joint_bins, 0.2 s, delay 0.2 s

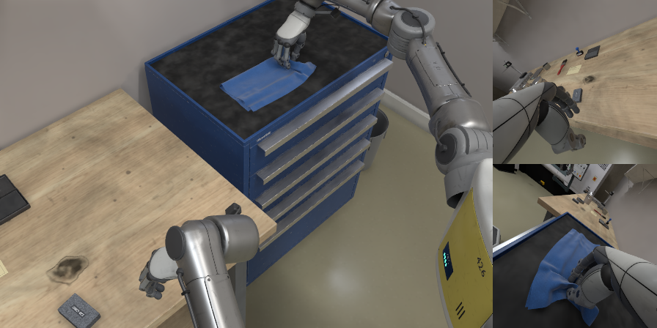R joints 19 94 -20 49 131 -85 -81, 424 -798 977, -1 0 -100, 72 69 -1, 10, tips 17 39 134, 25 66 135, 6 65 135, -11 64 132. L joints 85 41 -57 92 -120 87 -119, 662 20 1073, 0 0 -100, -100 8 0, 42, tips 14 -22 134, 25 -80 135, 6 -80 135, -11 -81 131. Torso joints 698. Camera 518 481 1964, 2 -65 -76, -100 -4 1

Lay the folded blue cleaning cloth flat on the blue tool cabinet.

129 127 128 124 127 125 126 64 128 125 128 128 131 128 128 131 128 128 130 128 128 128 128 128 128 128 128 105 128 128 128 128 128 128 128 128 128 128 128 128 128
